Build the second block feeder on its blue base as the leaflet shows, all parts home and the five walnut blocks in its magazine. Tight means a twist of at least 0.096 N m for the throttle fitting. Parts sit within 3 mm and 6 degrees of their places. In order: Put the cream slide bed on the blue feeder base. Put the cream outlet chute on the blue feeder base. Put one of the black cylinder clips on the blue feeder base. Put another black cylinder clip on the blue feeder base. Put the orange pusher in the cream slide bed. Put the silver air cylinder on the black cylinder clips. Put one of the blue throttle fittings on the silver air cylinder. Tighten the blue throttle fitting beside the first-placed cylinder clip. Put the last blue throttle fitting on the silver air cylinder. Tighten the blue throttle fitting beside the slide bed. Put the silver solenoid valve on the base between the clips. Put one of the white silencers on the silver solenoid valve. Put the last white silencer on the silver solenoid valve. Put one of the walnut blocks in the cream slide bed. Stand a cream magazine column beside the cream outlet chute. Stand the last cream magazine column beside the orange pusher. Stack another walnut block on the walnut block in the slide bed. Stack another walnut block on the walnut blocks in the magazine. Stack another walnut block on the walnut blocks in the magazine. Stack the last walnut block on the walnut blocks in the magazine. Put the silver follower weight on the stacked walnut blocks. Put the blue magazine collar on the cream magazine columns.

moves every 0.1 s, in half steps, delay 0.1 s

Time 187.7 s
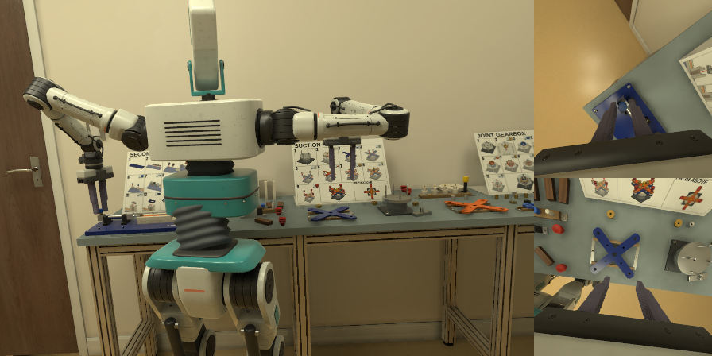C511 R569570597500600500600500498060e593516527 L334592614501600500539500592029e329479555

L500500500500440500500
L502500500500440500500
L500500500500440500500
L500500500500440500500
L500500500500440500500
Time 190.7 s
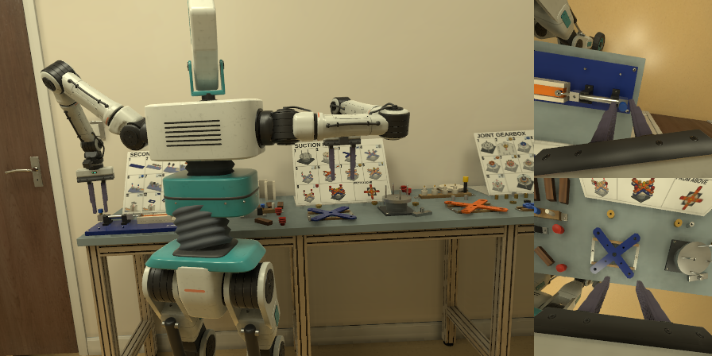C511 R569570597500600500600500498060e593516527 L334592615500600501404500472024e337467567

L500500500500500500495
hold
L500500500500500500495
hold
L500500500500500500495
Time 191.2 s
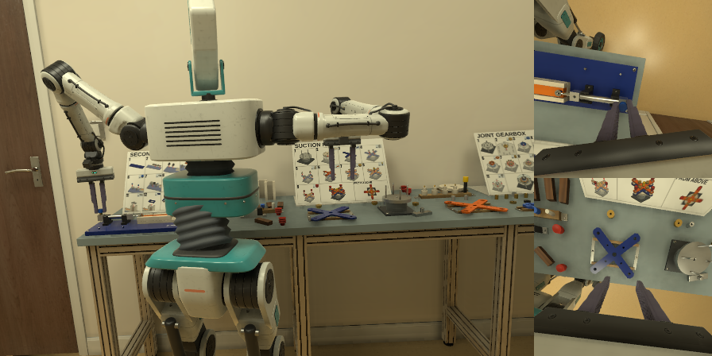C511 R569570597500600500600500498060e593516527 L334592615500600501404500472018e337467567

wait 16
L500500500500518500500
L500500500500550500500
L500500500500570500500
L500500500500576500500
L500500500500578500500
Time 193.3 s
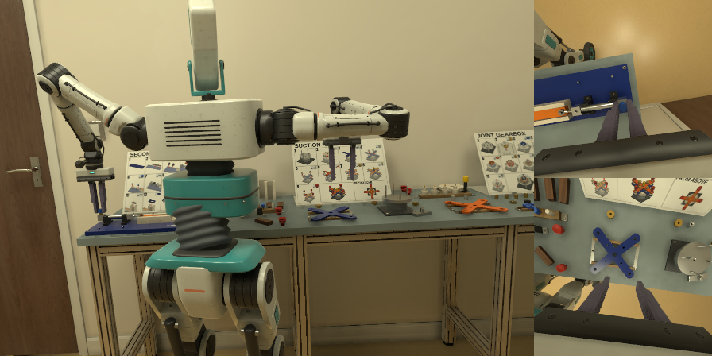C511 R569570597500600500600500498060e593516527 L334592615500600501402500519018e335470563

L500500500500578500500
L500500500500578500500
L500500500500578500500
L500500500500578500500
L500500500500578500500
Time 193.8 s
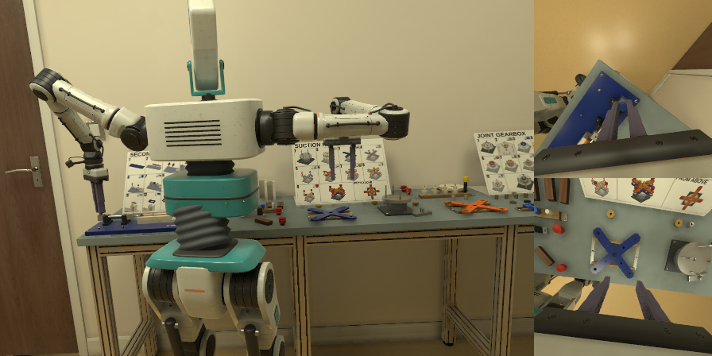C511 R569570597500600500600500498060e593516527 L334592615501600501441500581018e332474558

L500500500500576500500
L500500500500578500500
L500500500500578500500
L500500500500578500500
L500500500500578500500
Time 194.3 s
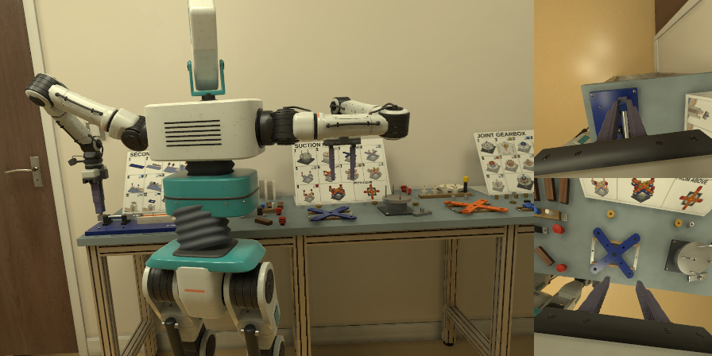C511 R569570597500600500600500498060e593516527 L334592615501600500512500599018e330478556

L500500500500578500500
L500500500500576500500
L500500500500576500500
L500500500500578500500
L500500500502578500500
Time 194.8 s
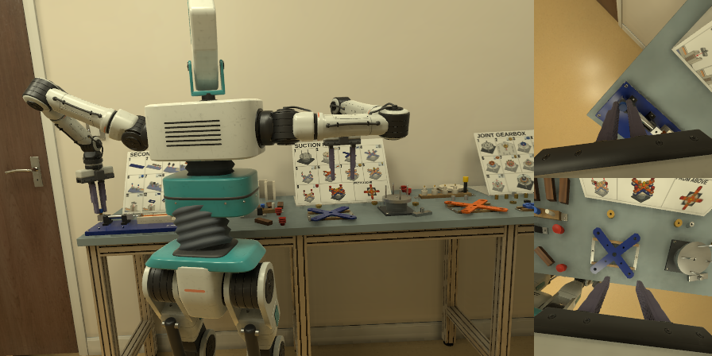C511 R569570597500600500600500498060e593516527 L334592614501600499576500565018e328481554

L500500500502578500500
L500500500500560500500
L500500500500528500500
hold
hold
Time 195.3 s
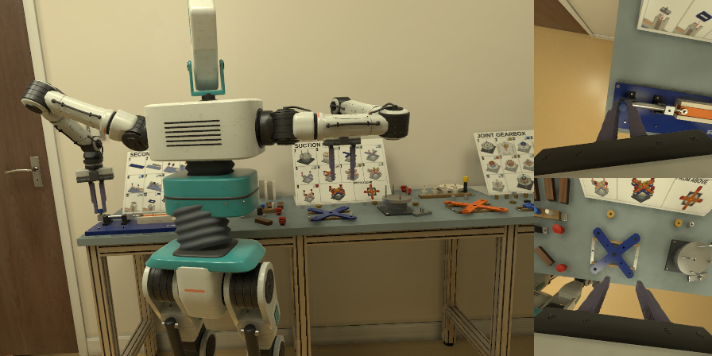C511 R569570597500600500600500498060e593516527 L334592614501600499596500528018e328483553

L500500500500500500514
L500500500500500500511
hold
hold
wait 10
L500500500500486500500
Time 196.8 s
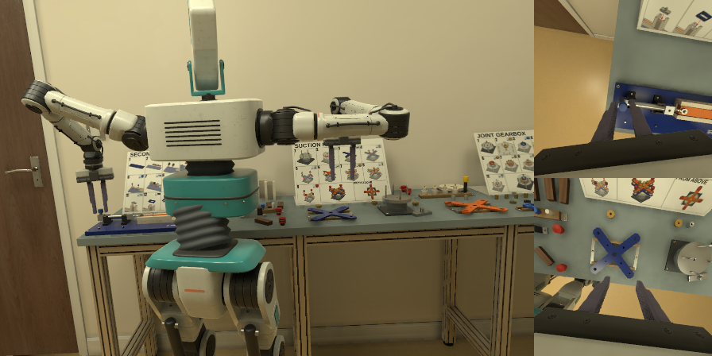C511 R569570597500600500600500498060e593516527 L334592614501600499596500528029e328483553

L500500500500462500500
L500500500500446500500
L500500500500440500500
L502500500500438500500
L502500500500440500500
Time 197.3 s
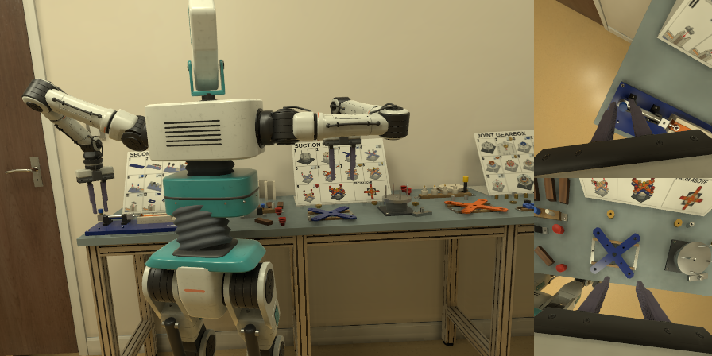C511 R569570597500600500600500498060e593516527 L334592614501600499576500565029e328481554

L500500500500440500500
L500500500500440500500
L500500500500440498500
L500500500500440498500
L498500500500440500500
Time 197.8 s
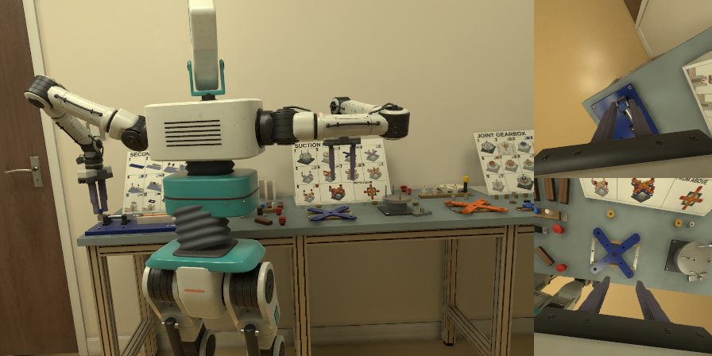C511 R569570597500600500600500498060e593516527 L334592615502600500528500596029e330478556

L500500500500440500500
L500500502500440500500
L500500500500440500500
L500500500500440500500
L500500500500440500500
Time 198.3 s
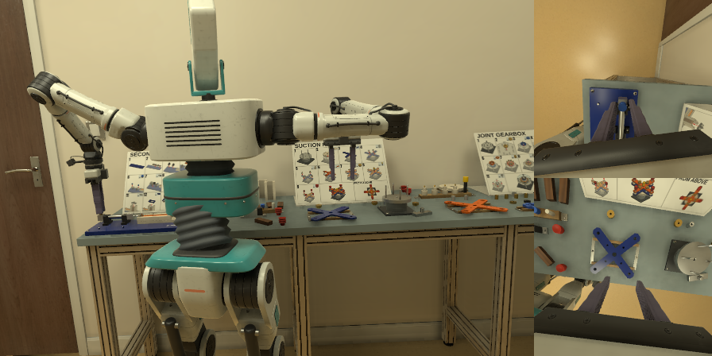C511 R569570597500600500600500498060e593516527 L334592615501600500470500595029e331475558

L500500500500440500500
L500500500502440500500
L500500500500440500500
L500500500500440500500
L500500500500440500500
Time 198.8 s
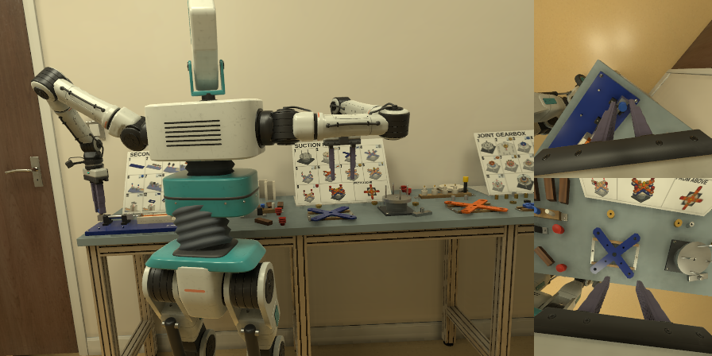C511 R569570597500600500600500498060e593516527 L334592615501600501423500563029e334472561

L500498500500440500500
L500500500500440500500
L500500500500440500500
L500500500500440500500
L500500500500440500500
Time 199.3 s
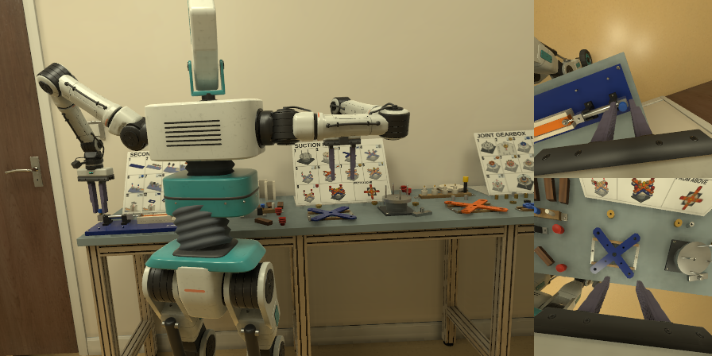C511 R569570597500600500600500498060e593516527 L334592615500600501401500510029e337468566

L500500500500440500500
L500500500500454500500
L500500500
L500500498500496500500
hold
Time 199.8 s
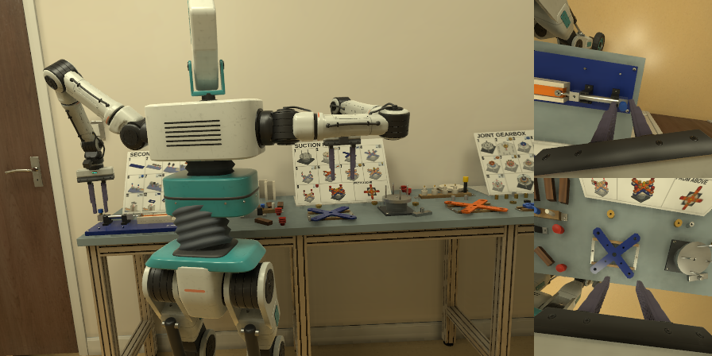C511 R569570597500600500600500498060e593516527 L334592615500600501404500472029e339466568

L500500500
hold
hold
hold
L500500500500500500495
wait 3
L500500500500500500495
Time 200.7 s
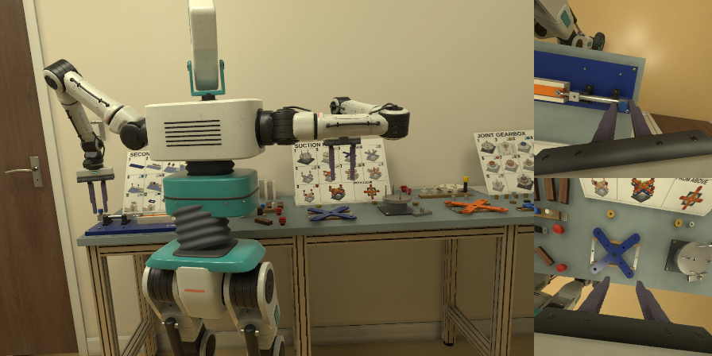C511 R569570597500600500600500498060e593516527 L334592615500600501404500472024e339466568

hold
L500500500500500500495
hold
L500500500500500500495
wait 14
L500500500500518500500
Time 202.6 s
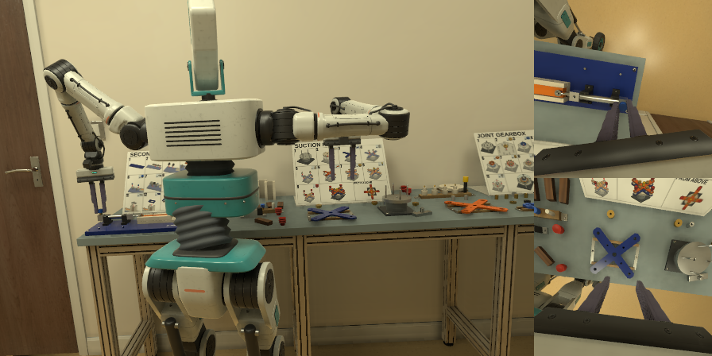C511 R569570597500600500600500498060e593516527 L334592615500600501404500472018e339466568

L500500500500550500500
L500500500500570500500
L500500500500576500500
L500500500500578500500
L500500500500578500500
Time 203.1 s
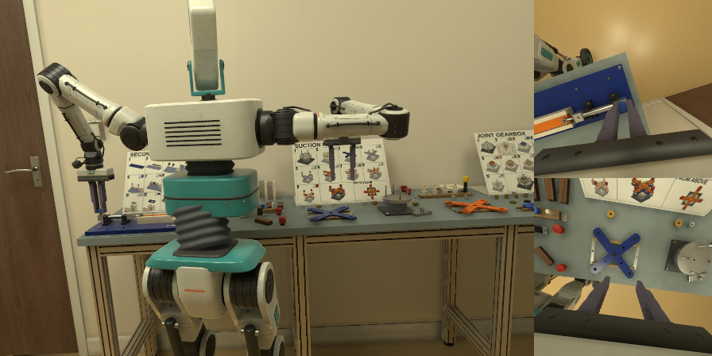C511 R569570597500600500600500498060e593516527 L334592615500600501406500534018e335470563

L500500500500578500500
L500500500500578500500
L500500500500578500500
L500500500500578500500
L500500500500578500500
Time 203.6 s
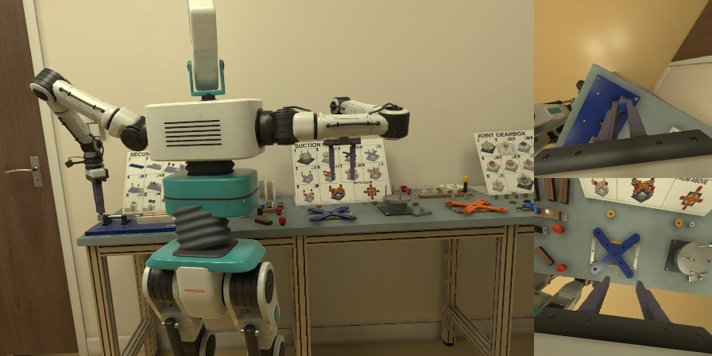C511 R569570597500600500600500498060e593516527 L334592615501600501454500589018e332474559

L500500500500576500500
L500500500500576500500
L500500500500578500500
L500500500500578500500
L500500500500578500500
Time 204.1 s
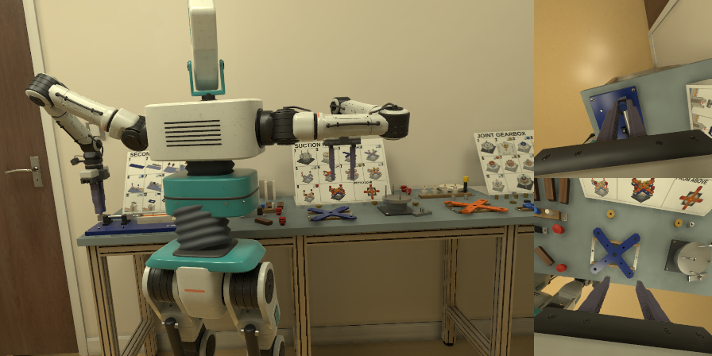C511 R569570597500600500600500498060e593516527 L334592615501600500526500596018e330478556

L500500500500578500500
L500500500500578500500
L500500500500578500500
L500500500500578500500
L500500500500578500500
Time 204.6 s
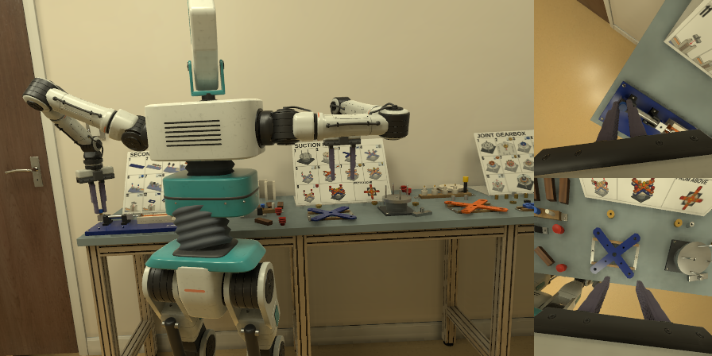C511 R569570597500600500600500498060e593516527 L334592614501600499585500552018e328481554

L500500500500560500500
L500500500500528500500
hold
hold
L500500500500498500515e504492502
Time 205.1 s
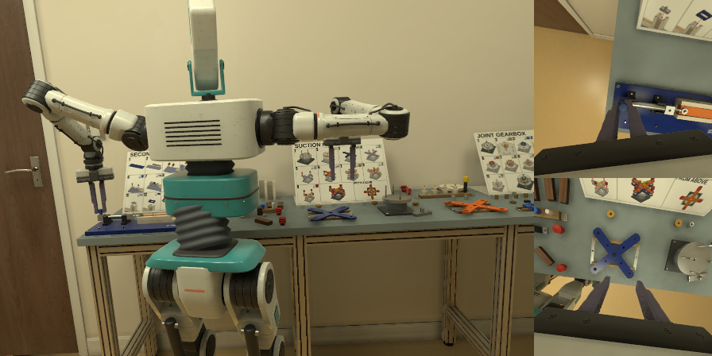C511 R569570597500600500600500498060e593516527 L334592614500600499596500527018e328482554

L500500500500500500511
L500500500500500500500
hold
hold
hold
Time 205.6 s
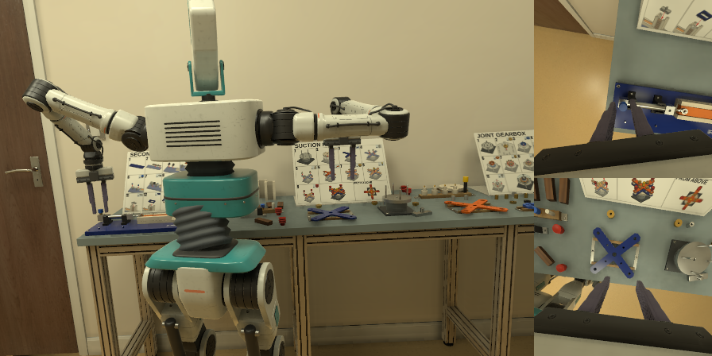C511 R569570597500600500600500498060e593516527 L334592614500600499596500528029e328481554

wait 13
L500500500500500500495
hold
hold
hold
L500500500500500500495
hold
L500500500500500500495
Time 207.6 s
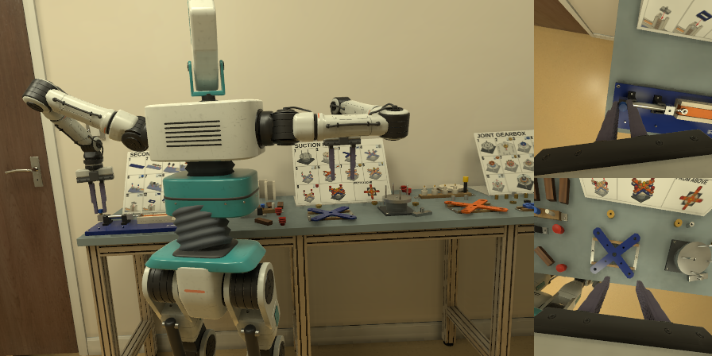C511 R569570597500600500600500498060e593516527 L334592614500600499596500528019e328481554

hold
hold
hold
L500500500500500500495
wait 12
L500500500500500500514
L500500500500500500511
hold
hold
hold
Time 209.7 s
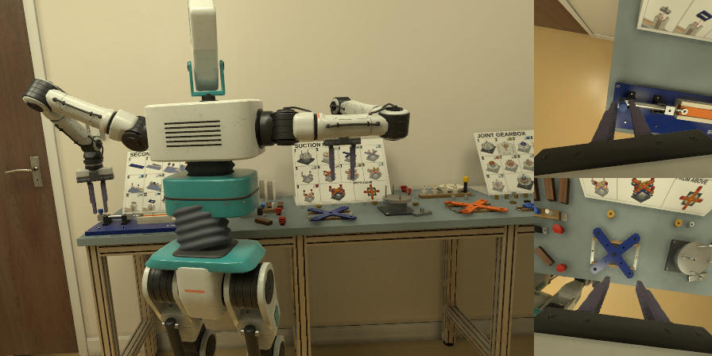C511 R569570597500600500600500498060e593516527 L334592614500600499596500528029e328481554

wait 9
L500500500500488500500
L500500500500464500500
L500500500500446500500
L500500500500440500500
L500500500500440500500
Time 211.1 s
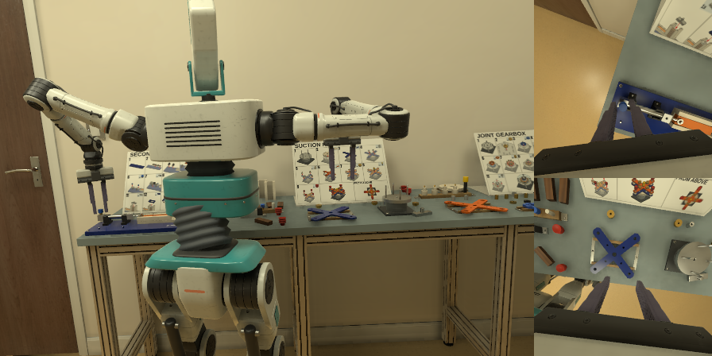C511 R569570597500600500600500498060e593516527 L334592614501600499584500555029e329480555

L500500500498440500500
L500500500498440500500
L500500500500440500500
L500500500500440500500
L500500498500440500500
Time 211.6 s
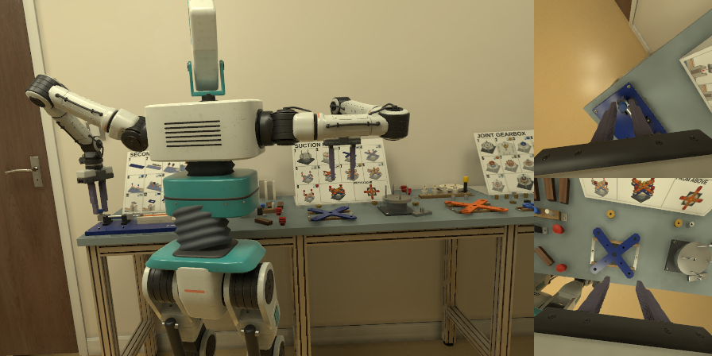C511 R569570597500600500600500498060e593516527 L334592614501600499540501592029e330477557

L500500500500440500500
L500500500500440500500
L500500500500440500500
L500500500500440500500
L500500500500440500500
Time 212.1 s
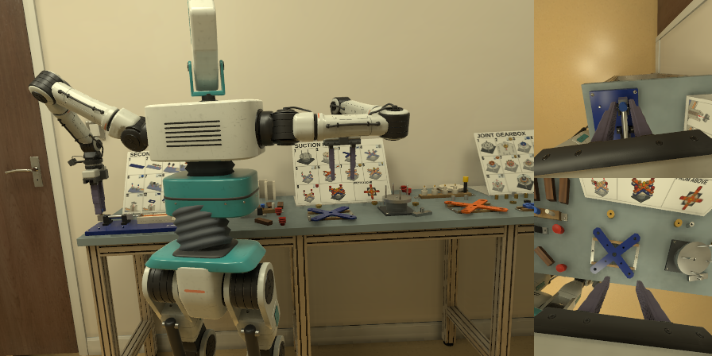C511 R569570597500600500600500498060e593516527 L334592615502600499483501598029e332474559

L500500500500440500500
L500500500500440500500
L500500500500440500500
L500500500500440500500
L500500500500440500500
